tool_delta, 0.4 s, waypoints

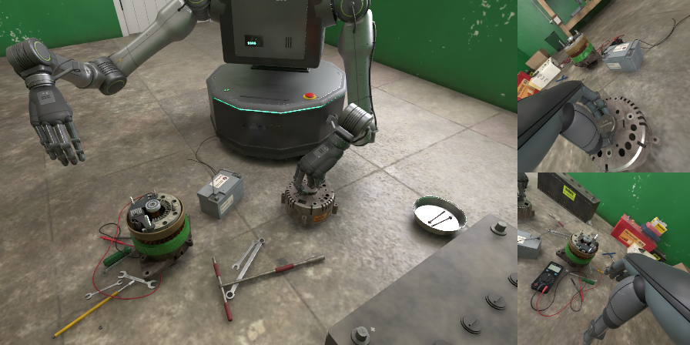R -522 469 736, 1 100 0, 51 0 -86, 114, tips 18 -13 147, 25 124 148, 5 125 149, -15 125 145, -33 123 122. L 145 659 758, 0 100 0, 92 0 38, 33, tips 18 -29 148, 29 -81 149, 6 -80 149, -12 -51 67, -26 -50 60. Camera 761, -2 62 79, 100 3 0

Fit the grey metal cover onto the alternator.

R500500500 L500500484500500500485t503466488i497517495m500518493r500500500l501500500
